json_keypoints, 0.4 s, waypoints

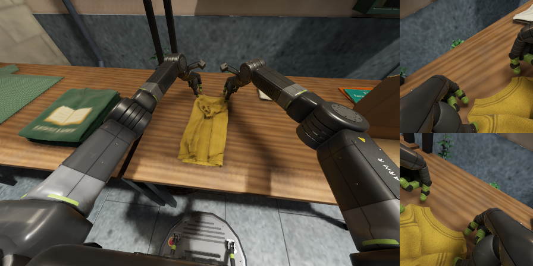R 726 -51 851, -8 26 -96, 99 9 -5, 28, tips 15 17 124, 15 77 125, 6 43 74, -10 40 66, -21 39 59. L 744 90 852, -9 -25 -96, -98 18 5, 22, tips 15 -21 124, 15 -73 125, 7 -43 75, -10 -40 66, -21 -39 59. Base. Camera 133 9 1293, 60 8 -79, 11 -99 -1
{"right": {"points": [734.7, -82.2, 966.1, 701.5, -53.5, 851.9, 749.6, -49.0, 849.3], "thumb": [15.1, 16.7, 124.5], "index": [15.1, 76.9, 125.4], "middle": [6.4, 43.3, 74.4], "ring": [-9.7, 40.0, 65.8], "little": [-20.9, 39.3, 59.4]}, "left": {"points": [755.8, 119.5, 967.3, 723.9, 93.7, 852.6, 765.0, 86.2, 850.5], "thumb": [14.8, -21.1, 124.4], "index": [15.2, -72.8, 125.2], "middle": [6.6, -43.0, 74.6], "ring": [-9.6, -39.9, 65.8], "little": [-20.9, -39.5, 59.5]}, "base": [0.0, 0.0, 0.000]}

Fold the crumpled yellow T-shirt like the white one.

{"right": {"points": [734.8, -82.0, 949.7, 701.4, -53.3, 835.5, 749.8, -49.1, 832.8], "thumb": [15.2, 16.5, 124.5], "index": [15.1, 77.0, 125.4], "middle": [6.3, 43.2, 73.7], "ring": [-9.8, 39.9, 65.7], "little": [-20.6, 39.3, 59.5]}, "left": {"points": [756.3, 119.5, 949.1, 724.7, 93.3, 834.4, 765.5, 86.3, 832.3], "thumb": [14.9, -20.8, 124.4], "index": [15.0, -72.6, 125.1], "middle": [6.5, -43.1, 74.7], "ring": [-9.6, -39.8, 65.7], "little": [-20.7, -39.5, 59.6]}, "base": [-0.1, 0.0, 0.000]}
